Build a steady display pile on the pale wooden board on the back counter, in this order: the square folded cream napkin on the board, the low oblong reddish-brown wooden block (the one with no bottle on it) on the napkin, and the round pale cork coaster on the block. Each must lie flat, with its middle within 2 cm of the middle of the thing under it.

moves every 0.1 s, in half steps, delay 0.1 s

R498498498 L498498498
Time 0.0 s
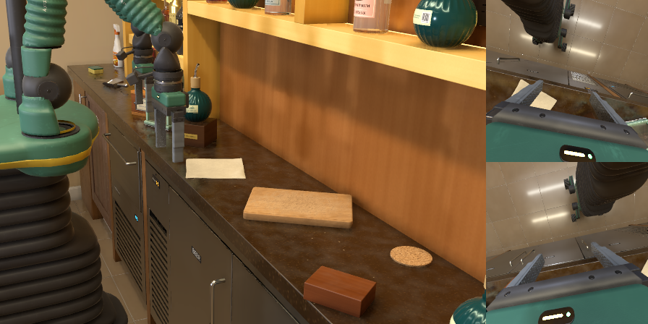C519 R458614578500600500456500590110e397497579 L418625731500600500456500590110e370506694

B504501500
B515503500
B530506500
L507502507 B542509500
R511500513 B551511500
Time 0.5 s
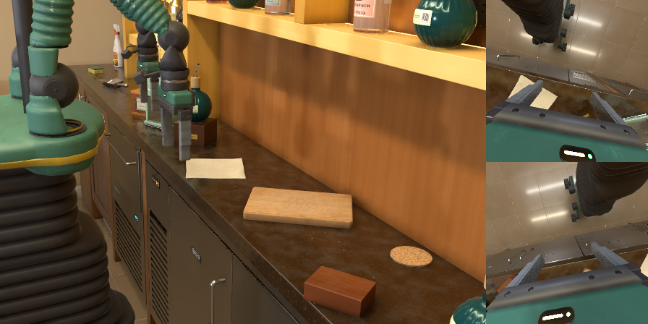C519 R466614583500600501456499590110e406497586 L426624737501600501456500590110e380506701

B555512501
B555512501
B549510500
B540508500
B527505500
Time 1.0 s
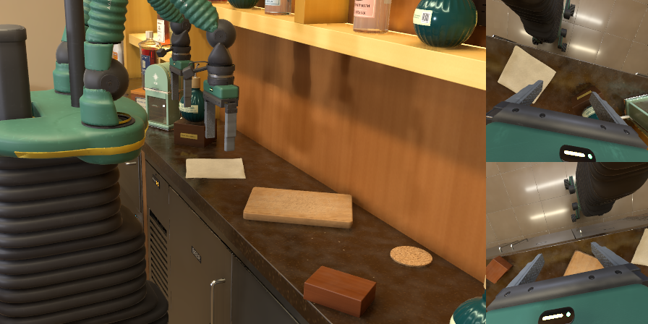C519 R490614604499600500456500590110e428497603 L450625757500600500456500590110e401506718

B512502500
hold
hold
hold
hold
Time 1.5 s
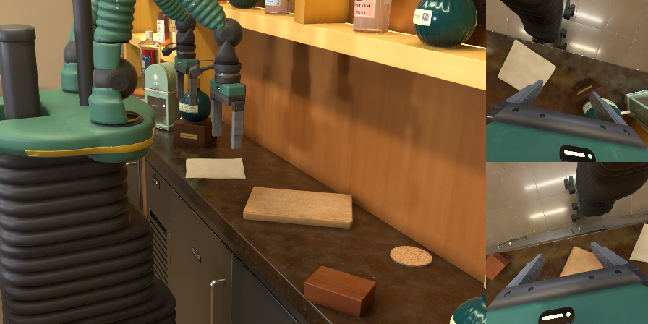C519 R491614604500600500456500590110e430497605 L451624757500600500456500590110e403506720

hold
hold
hold
hold
hold
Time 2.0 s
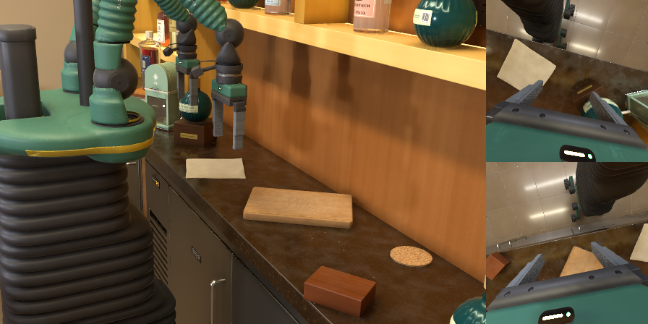C519 R492614604499600500456500590110e430497605 L451625758500600500456500590110e404506720

hold
R498498504500498500500
R499500512500496500500
R498502522500494500500
R498502534500490500500
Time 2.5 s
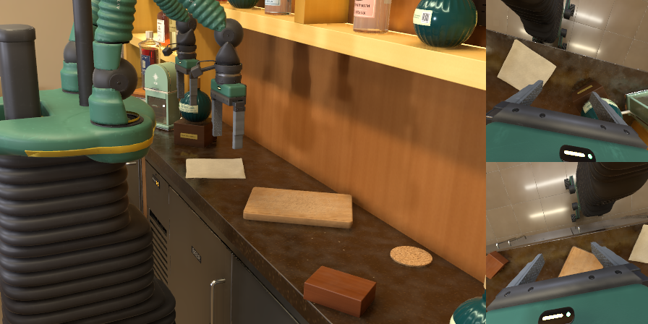C519 R492615607500600500454500589110e431497606 L451625757500600500456500590110e404506720

R497504551500486500500
R499508566500480500495
R499512583500476500500
R500514595502474500494
R498514601502472500500
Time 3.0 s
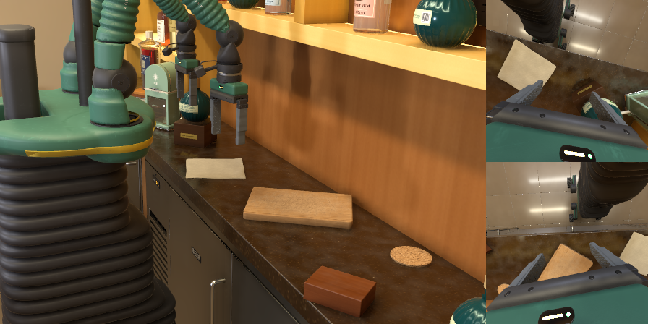C519 R492618625499600499438500579099e435498610 L451625757500600500456500590110e404506720

R494514601502470500494
R494512599502470500500
R496514599502470500494
R496518601502470500500
R497520603502470498495
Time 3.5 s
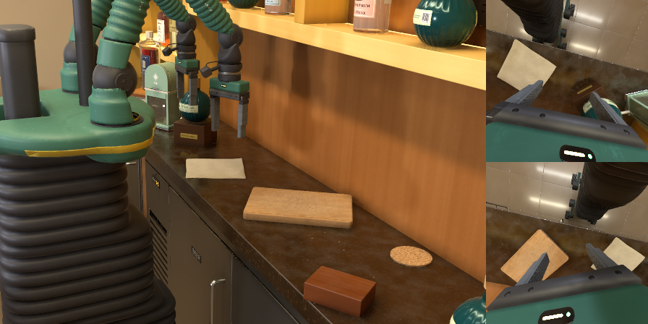C519 R491622652499600499419500559087e443501621 L451625757500600500456500590110e404506720

R497522603502470498500
R496524601502470500493
R498526601502470500500
R499526603504470500495
R498528601504470500500
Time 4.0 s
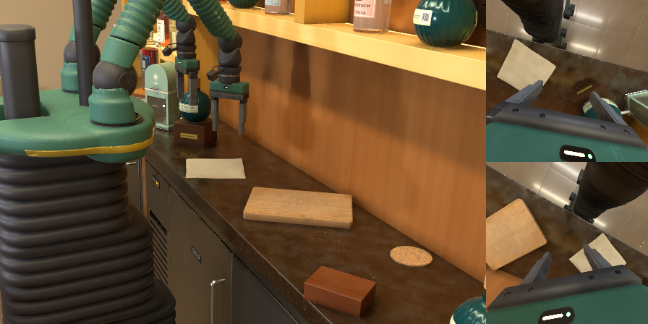C519 R491629680499600499406500535070e451510636 L451625758500600500456500590110e403506720

R500532597502470500494
R502536592502470498500
R503542588502470498496
R501550584502470498500
R498560579502470500500
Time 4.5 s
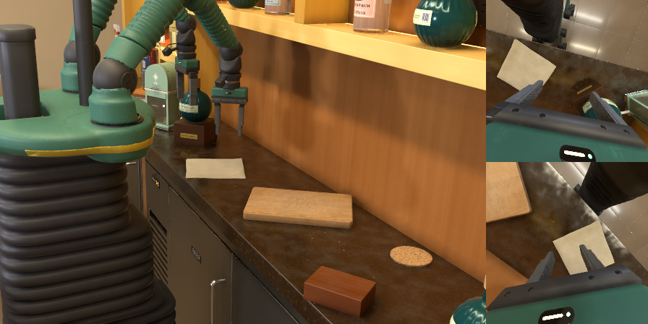C519 R491639702499600499401499511060e457520649 L451625758500600500456500590110e403506720

R497568569502474500500
R498574557504480498500
R500574540504488498500
R500570524
R503558512
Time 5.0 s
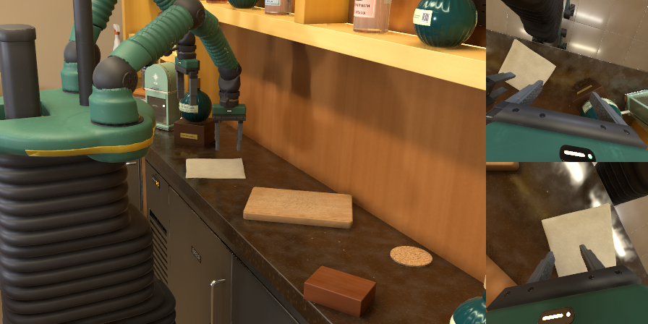C519 R490660718499600499400499493060e462542664 L451625758500600500456500590110e403506720

R504544504
R502526498
R502514498e510516501
Re510510497
hold
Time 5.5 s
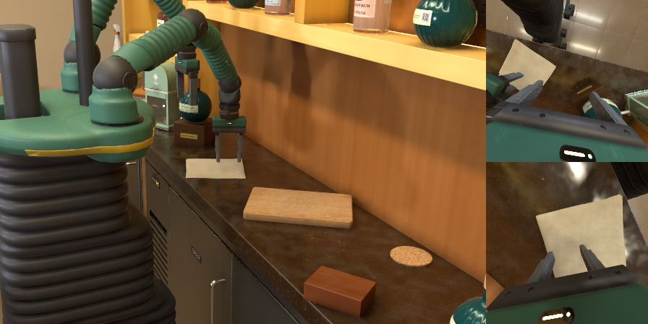C519 R490667719500600500400500493060e464548665 L451625758500600500456500590110e403506720

hold
hold
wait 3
R497494494
hold
hold
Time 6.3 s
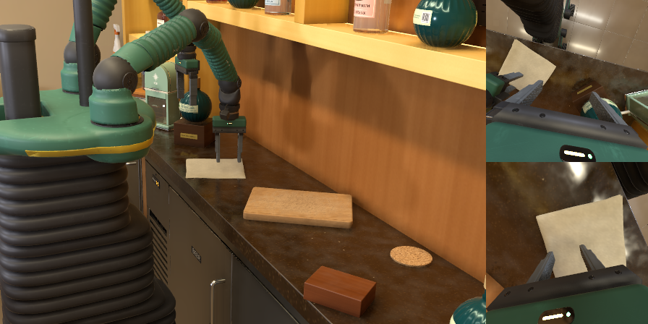C519 R490667719500600500400500493060e464547665 L451625758500600500456500590110e403506720

hold
R500500498
R500504498
R500508496
R498508496
R498508496
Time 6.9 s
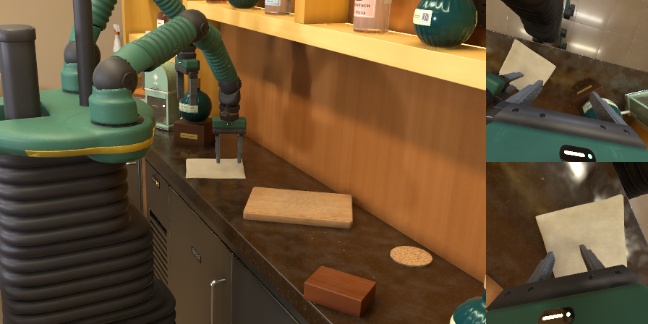C519 R490668719500600500400500493060e464549665 L451625758500600500456500590110e403506720

R500504496
R500502496
R500502498
R500502498
R500502496
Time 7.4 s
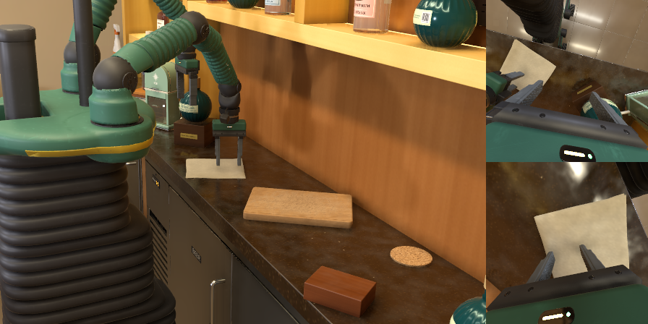C519 R490670719500600500400500493060e464550666 L451625758500600500456500590110e403506720

hold
R500500496
R500500498
R500502498
R498502498
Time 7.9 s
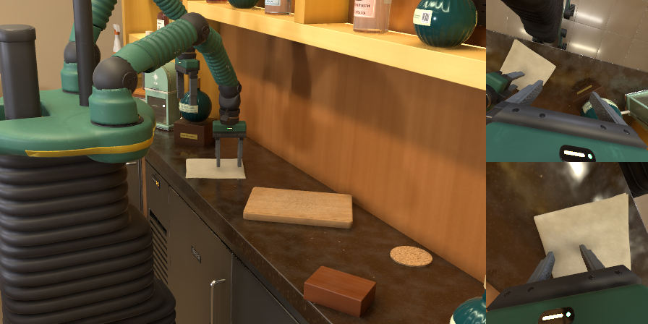C519 R491671719500600500400500493060e464551666 L451625758500600500456500590110e403506720

R500502498
R500502498
R500502496
R498504496
R498506496
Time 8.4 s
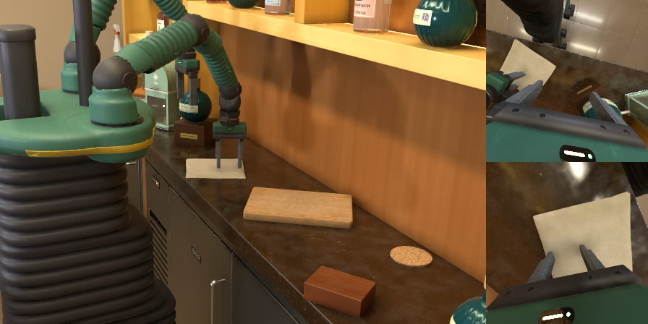C519 R491672719500600500400500493060e465552666 L451625758500600500456500590110e403506720

R500498498
hold
R500498498
hold
hold
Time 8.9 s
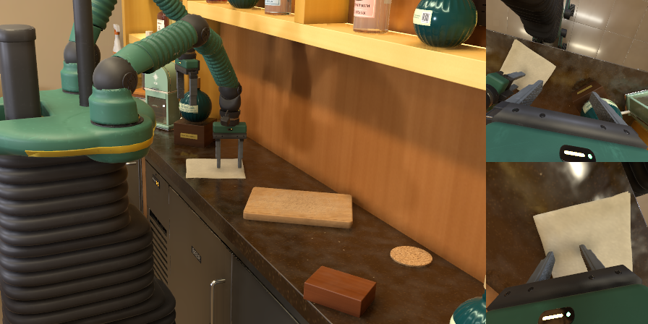C519 R491672719500600500400500493060e465552666 L451625758500600500456500590110e403506720

hold
R498498496
R498500496
hold
R498502498
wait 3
R500504498
R500504498500500500494
R500502498
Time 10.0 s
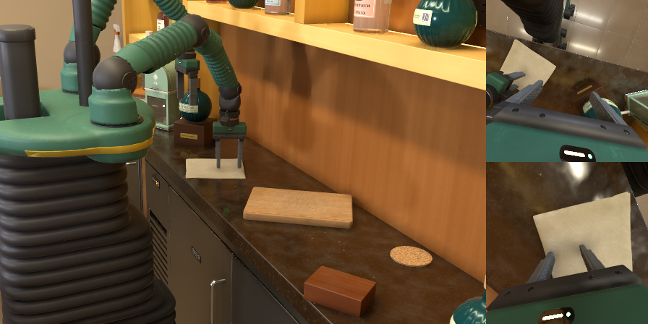C519 R491672719500600500400500493060e465552666 L451625758500600500456500590110e403506720

hold
hold
hold
R498504496
R498502496500500500494
hold
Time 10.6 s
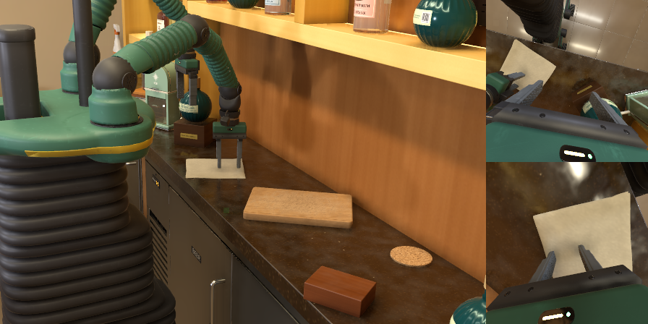C519 R490672719499600500400499493049e465552666 L451625758500600500456500590110e403506720

hold
hold
R502502498500500500494
hold
hold
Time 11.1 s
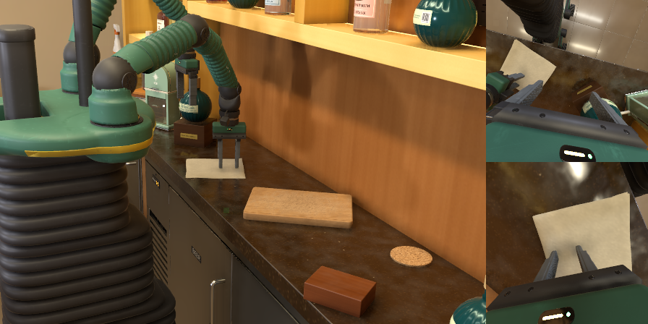C519 R490672719500600500400500493043e464552666 L451625758500600500456500590110e403506720

hold
R500502498500500500494
hold
hold
hold
R500502496500500500494
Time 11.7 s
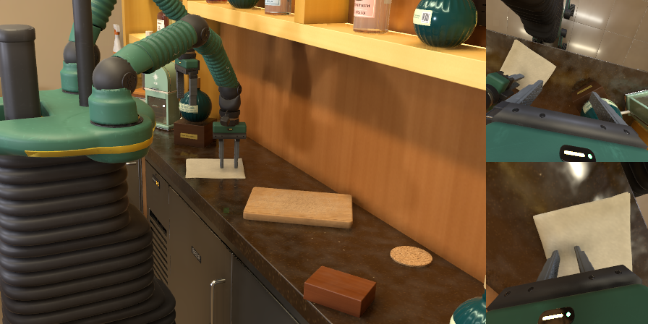C519 R491672719500600500400500493037e465552666 L451625758500600500456500590110e403506720

hold
hold
hold
R500502496500500500493
hold
hold
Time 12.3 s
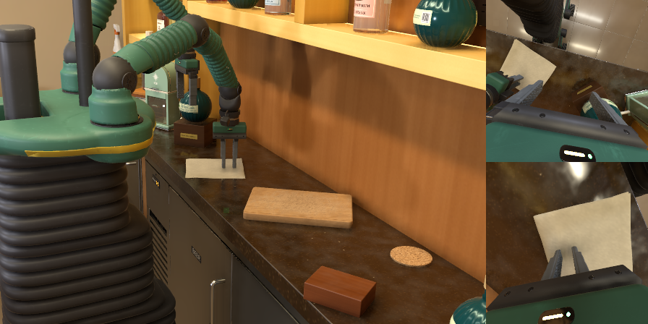C519 R491672719500600500400500493024e465552666 L451625758500600500456500590110e403506720

hold
R498502498500500500494
hold
hold
hold
R500502498500500500494
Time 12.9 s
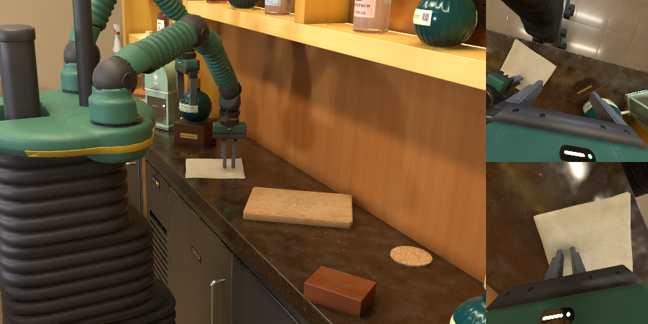C519 R491672719500600500400500493018e465552666 L451625758500600500456500590110e403506720

hold
hold
hold
R500502496500500500496
hold
hold
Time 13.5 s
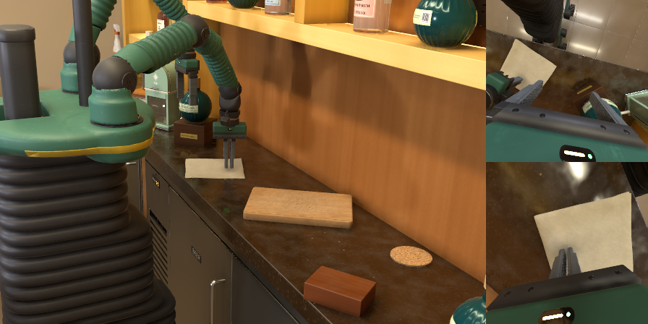C519 R491672719500600500400500493006e465552666 L451625758500600500456500590110e403506720

hold
R498502496500500500494
hold
R500502498
hold
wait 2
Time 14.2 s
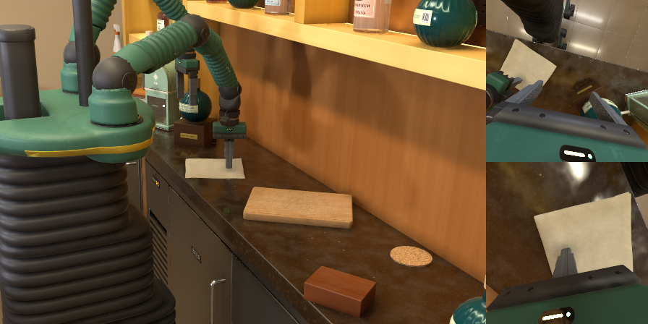C519 R490672719500600500400500493000e465552666 L451625758500600500456500590110e403506720

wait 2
R500494498
R498490498500500500517
R496488498
R490488497500500500540
R485490495502500500526
R483492496502500500536
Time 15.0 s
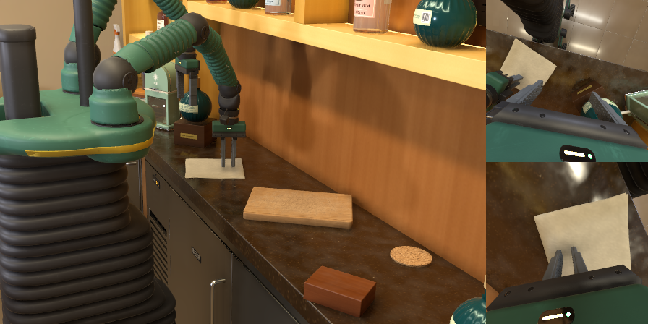C519 R489671719500600500400500493037e464549666 L451625758500600500456500590110e403506720

R483496496
R483498496500500500533e498498500
R484498498e502500500
R486496497500500500531e504500498
R485496495
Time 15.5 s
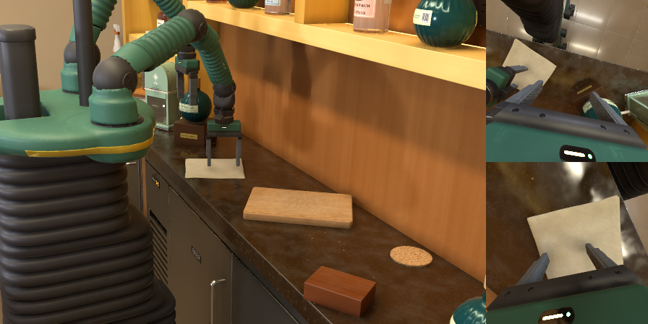C519 R486670719500600500400500493088e463548666 L451625758500600500456500590110e403506720

R489498495
R494500497
R496502496e506508499
R498504496e508510499
Re504508502
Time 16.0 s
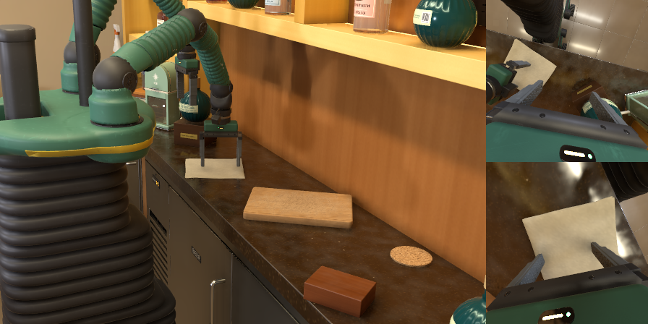C519 R483671719500600500400500493110e463548666 L451625758500600500456500590110e403506720

R500500498
R498498498
hold
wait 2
R500498498
R500502498
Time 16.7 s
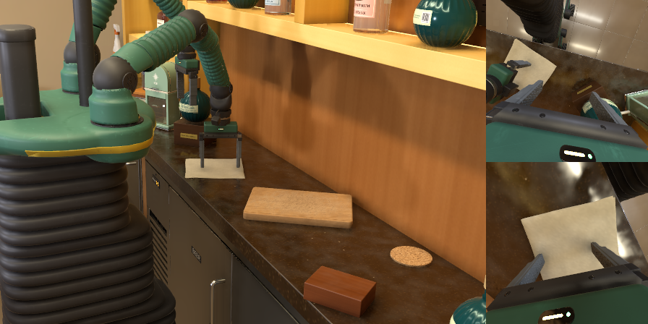C519 R483672719500600500400500493110e463548666 L451625758500600500456500590110e403506720

R500504496
R500504496
R498506496
hold
hold
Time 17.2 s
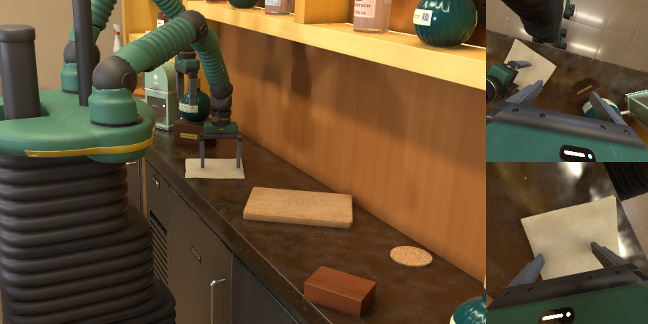C519 R483672719500600500400500493110e463549666 L451625758500600500456500590110e403506720

hold
hold
R498504496
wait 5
R498506496
R498506496500500500495
hold
R500504496
hold
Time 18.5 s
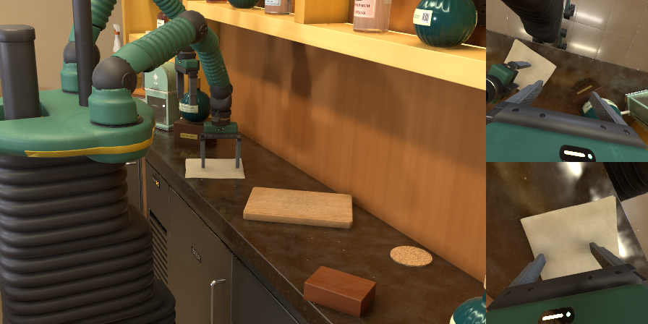C519 R483672719500600500400500493105e463549666 L451625758500600500456500590110e403506720

R500504496500500500494
R500506496
hold
R500504496
R500504496500500500495
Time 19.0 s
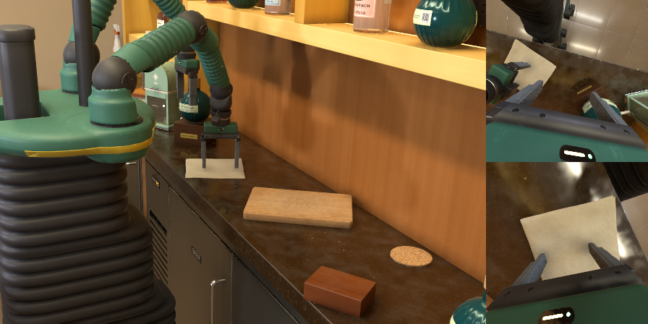C519 R483672719500600500400500493099e463549666 L451625758500600500456500590110e403506720

hold
R500506496
hold
R500504496500500500493
hold
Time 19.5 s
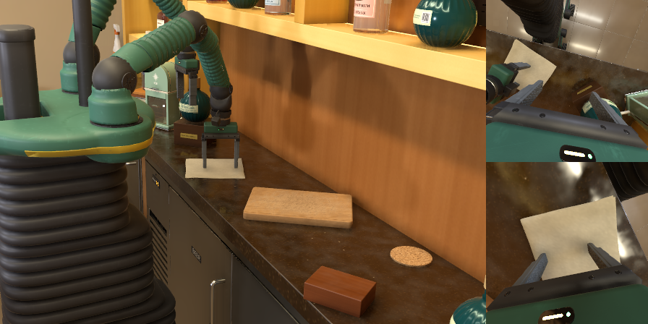C519 R483672719500600500400500493090e463549666 L451625758500600500456500590110e403506720

hold
R500506496
R500506496500500500495
hold
R500504496
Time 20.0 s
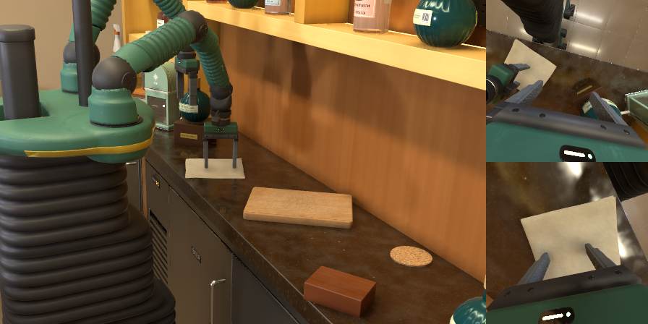C519 R483672719500600500400500493084e463549666 L451625758500600500456500590110e403506720

hold
R500504496500500500494
hold
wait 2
R500506496500500500494
hold
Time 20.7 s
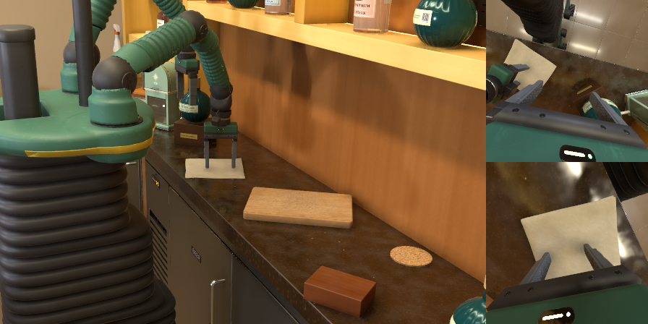C519 R483672718500600500400500493072e463549666 L451625758500600500456500590110e403506720

R500504498
hold
R500504498500500500494
hold
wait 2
R500504496500500500494
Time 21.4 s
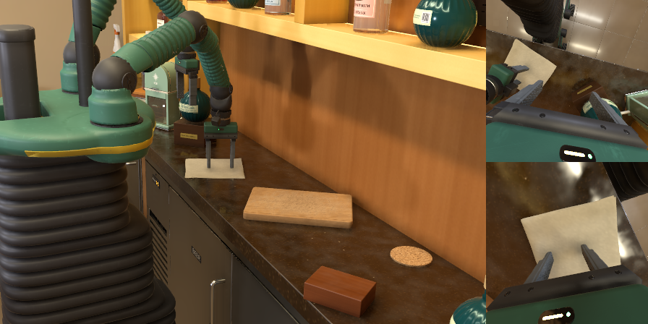C519 R483672719500600500400500493067e463549666 L451625758500600500456500590110e403506720

hold
hold
hold
R500504496500500500495
hold
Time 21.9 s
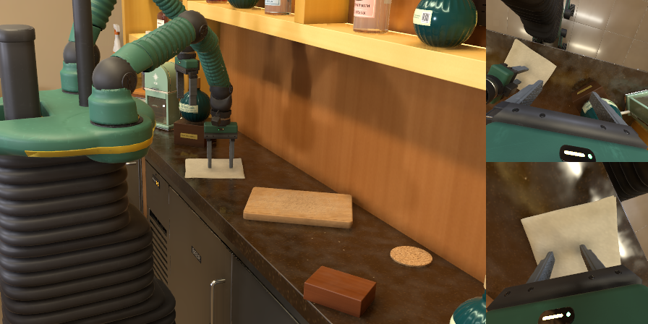C519 R483672719500600500400500493057e463549666 L451625758500600500456500590110e403506720

hold
hold
R498504496500500500493
hold
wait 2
R500504498500500500495
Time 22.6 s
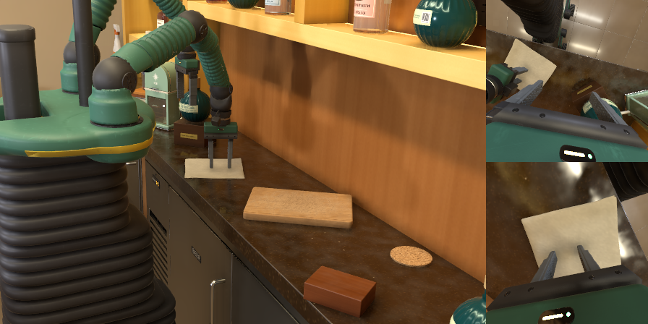C519 R483672718500600500400500493050e463549666 L451625758500600500456500590110e403506720

hold
hold
hold
R500504498500500500493
hold
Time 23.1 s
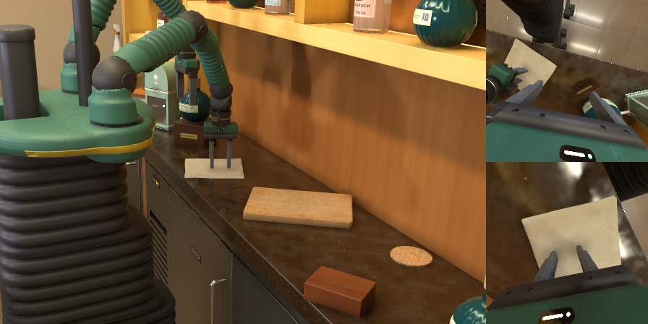C519 R483672719500600500400500493039e463549666 L451625758500600500456500590110e403506720

hold
hold
R500504496500500500494
hold
hold
hold
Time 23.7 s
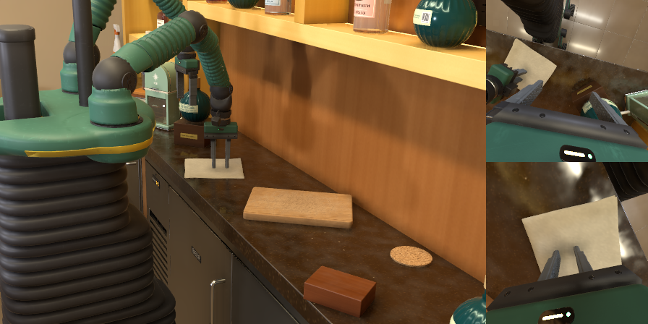C519 R483672719500600500400500493033e463549666 L451625758500600500456500590110e403506720

R498504496500500500495
hold
hold
hold
R500504498500500500494
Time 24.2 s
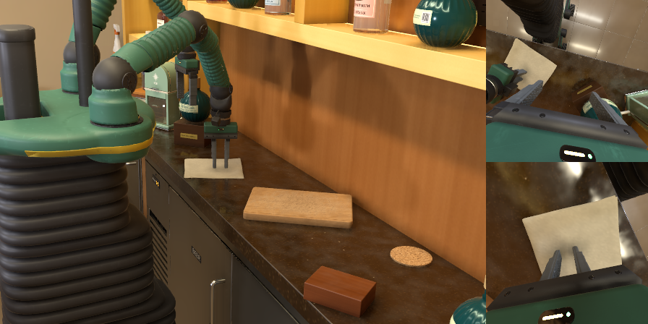C519 R483672718500600500400500493028e463549666 L451625758500600500456500590110e403506720

hold
hold
hold
R500504498500500500494
hold
hold
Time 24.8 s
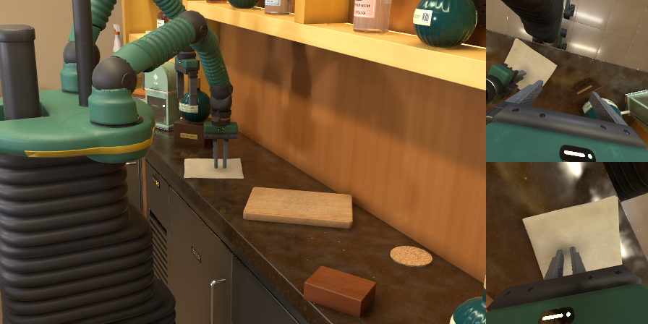C519 R483672719500600500400500493017e463549666 L451625758500600500456500590110e403506720

hold
R500502496500500500494
hold
R500504496
hold
R500504498500500500496
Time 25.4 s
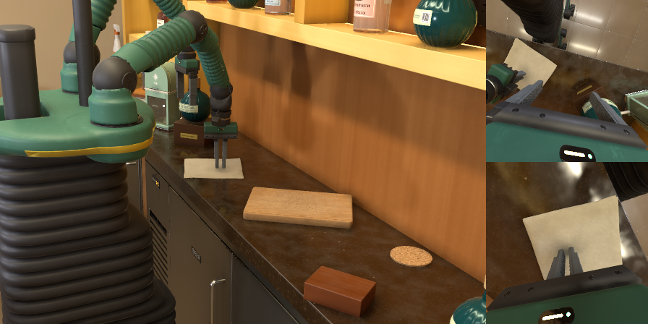C519 R483672718500600500400500493012e463549666 L451625758500600500456500590110e403506720

hold
R500502498
hold
R500504498500500500495
hold
hold
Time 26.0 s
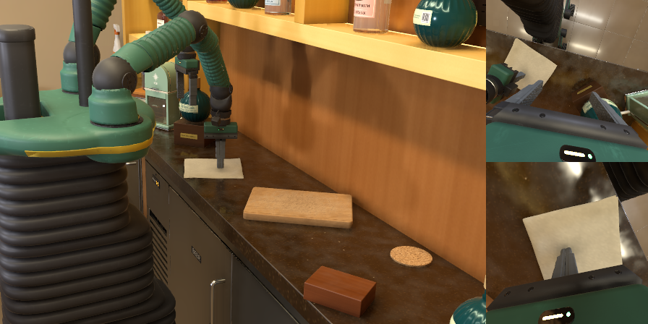C519 R483672718500600500400500493000e463549666 L451625758500600500456500590110e403506720

R500502498
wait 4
R498502496
hold
R495502492
R491502487
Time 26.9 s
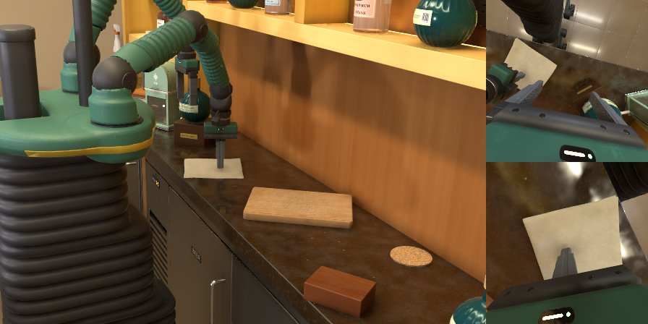C519 R483672718500600500400500493000e463549666 L451625758500600500456500590110e403506720

R488502483
R486500481
R484500482
R484500482
R486502481
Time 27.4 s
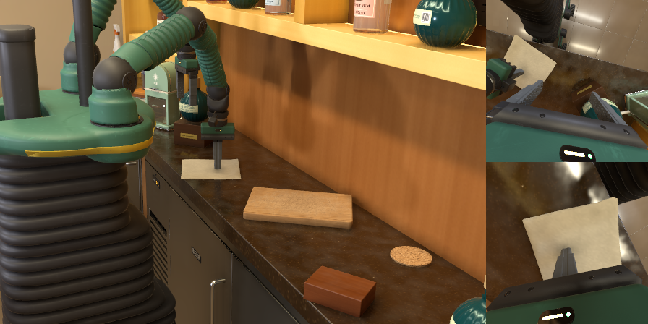C519 R480672715500600500400500493000e462545665 L451625758500600500456500590110e403506720

R486500481
R486500481
R486500481
R486500481
R486500481
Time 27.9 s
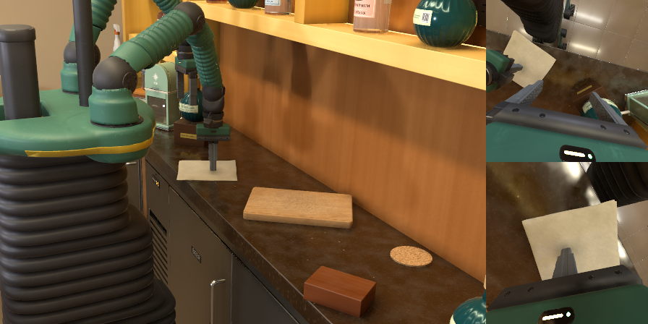C519 R477672711500600500400500493000e461542664 L451625758500600500456500590110e403506720

R486500481
R488500483
R491500487
R493500491
hold
